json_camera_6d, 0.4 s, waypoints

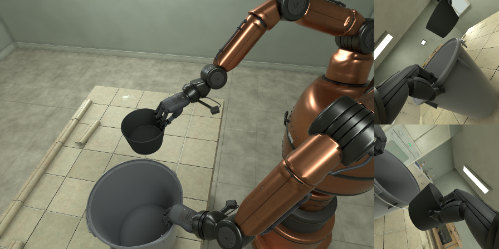R -75 -1 812, -44 71 55, -75 5 -66, 0, tips 14 34 104, 18 44 105, 4 43 105, -10 45 102. L -34 263 715, -30 52 80, 84 54 -4, 0, tips 12 -32 104, 17 -42 105, 4 -44 105, -12 -45 103. Camera 947, -3 -68 -73
{"right": {"position": [-0.075, -0.001, 0.812], "rotation": [0.497, 0.705, -0.505, -0.746, 0.051, -0.664], "gripper": 0.000, "thumb": [0.014, 0.034, 0.104], "index": [0.018, 0.044, 0.105], "middle": [0.004, 0.043, 0.105], "ring": [-0.010, 0.045, 0.102]}, "left": {"position": [-0.034, 0.263, 0.715], "rotation": [0.457, -0.659, 0.597, 0.838, 0.545, -0.039], "gripper": 0.000, "thumb": [0.012, -0.032, 0.104], "index": [0.017, -0.042, 0.105], "middle": [0.004, -0.044, 0.105], "ring": [-0.012, -0.045, 0.103]}}

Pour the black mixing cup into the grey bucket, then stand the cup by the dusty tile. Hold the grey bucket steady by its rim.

{"right": {"position": [-0.104, 0.039, 0.772], "rotation": [0.485, 0.777, -0.402, -0.721, 0.096, -0.686], "gripper": 0.000, "thumb": [0.017, 0.064, 0.088], "index": [0.016, 0.025, 0.096], "middle": [0.004, 0.035, 0.099], "ring": [-0.010, 0.042, 0.101]}, "left": {"position": [-0.034, 0.263, 0.715], "rotation": [0.453, -0.661, 0.598, 0.839, 0.543, -0.035], "gripper": 0.000, "thumb": [0.017, -0.061, 0.089], "index": [0.016, -0.026, 0.097], "middle": [0.004, -0.036, 0.101], "ring": [-0.010, -0.037, 0.099]}}
